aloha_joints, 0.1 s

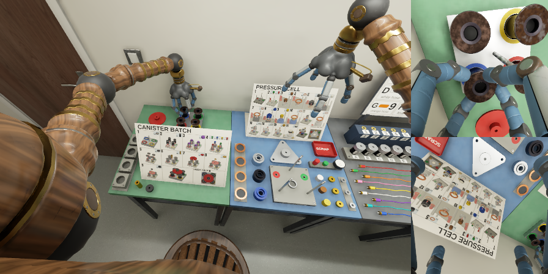R joints 35 74 -63 90 72 -115 -44, 749 -216 1236, 0 0 -100, 0 100 0, 195, tips 0 -110 179, 109 0 179, 0 109 179, -109 0 179. L joints 42 74 -100 58 93 -78 64, 779 363 932, -14 -16 -98, -65 -73 21, 36, tips 0 20 172, 26 -7 175, -16 -35 176, -36 12 179. Torso joints 481. Base. Camera 102 20 1715, 55 18 -82, 31 -95 0
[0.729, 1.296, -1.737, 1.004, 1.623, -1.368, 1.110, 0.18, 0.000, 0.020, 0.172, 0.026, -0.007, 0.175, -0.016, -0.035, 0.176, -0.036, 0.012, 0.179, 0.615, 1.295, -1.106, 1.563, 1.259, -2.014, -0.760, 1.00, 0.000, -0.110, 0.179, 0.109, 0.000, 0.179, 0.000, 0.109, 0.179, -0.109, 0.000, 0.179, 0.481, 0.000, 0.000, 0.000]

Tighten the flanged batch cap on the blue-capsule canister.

[0.732, 1.287, -1.780, 1.040, 1.584, -1.323, 1.090, 0.11, 0.000, 0.008, 0.166, -0.001, 0.000, 0.159, -0.001, -0.004, 0.161, 0.001, 0.000, 0.159, 0.611, 1.297, -1.106, 1.556, 1.259, -2.014, -0.762, 1.00, 0.000, -0.110, 0.179, 0.109, 0.000, 0.179, 0.000, 0.109, 0.179, -0.109, 0.000, 0.179, 0.480, 0.000, 0.000, 0.000]
